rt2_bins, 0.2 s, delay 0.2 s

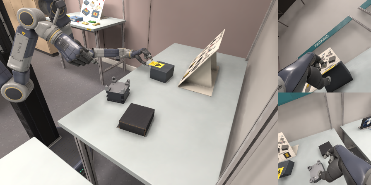R 443 84 250, 22 73 -65, 87 -45 -21, 28, tips 15 17 125, 15 77 126, 6 43 74, -10 40 66, -21 39 60. L 494 514 79, 88 -5 -46, -46 3 -89, 21, tips 15 -22 124, 15 -73 125, 6 -43 74, -10 -40 67, -21 -39 60. Base. Camera 914 -360 527, -40 71 -58, 86 50 3

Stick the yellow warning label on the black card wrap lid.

0 128 128 128 128 128 128 181 128 128 128 128 128 128 128 128 128 128 128 128 128 128 128 131 128 128 128 128 128 198 128 128 128 128 128 128 128 128 128 128 128 128 128 128 128 128 128 128
